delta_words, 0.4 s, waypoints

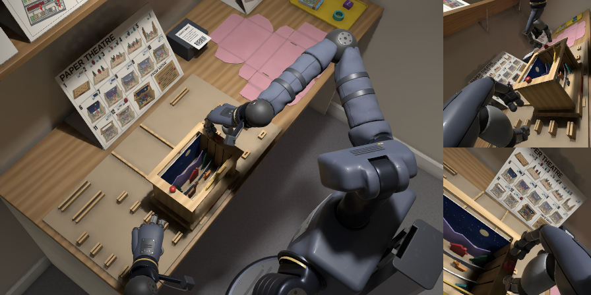R 68 1179 755, 0 100 2, -81 -1 59, 34, tips 15 19 124, 23 69 125, 6 69 125, -10 41 64, -22 40 58. L -90 1181 438, 1 90 44, -1 44 -90, 31, tips 15 -23 124, 24 -70 125, 6 -69 125, -10 -40 66, -21 -39 60. Base. Camera 2194, 6 85 52, 100 -7 0

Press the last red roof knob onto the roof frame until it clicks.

R up 4 close 9t500508500i500497500m500496500r500499501l501500501 L right 0 open 1t500500500i500500500m500500500r500500500l500500500 B500500500
